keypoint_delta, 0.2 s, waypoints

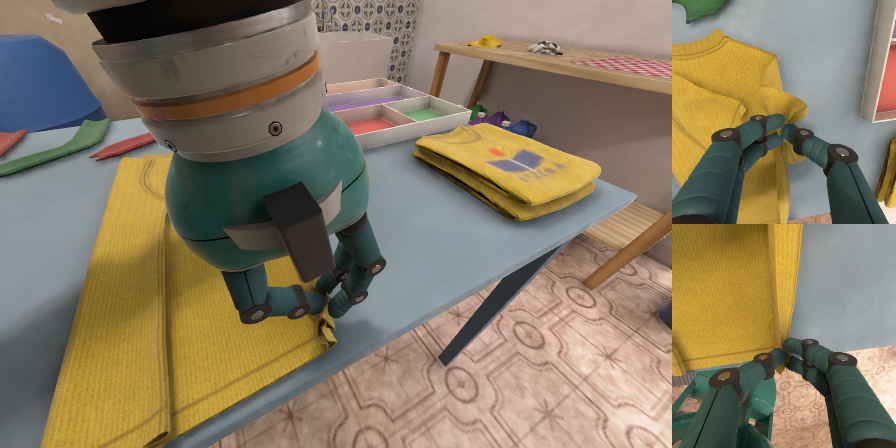R -13 177 102, 13 99 7, 89 -15 44, 0, tips 0 -6 142, 12 8 145, -12 8 145. L -148 118 416, 11 99 5, 94 -12 32, 0, tips 0 6 143, 12 -7 145, -12 -7 145. Base. Head 14 43. Camera 227, 0 68 73, 100 0 0

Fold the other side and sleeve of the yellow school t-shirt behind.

R492499496504500502504499502t500507497i500494497m500494498 L482497492507498502500500497t500492496i500507497m500507497 E501500
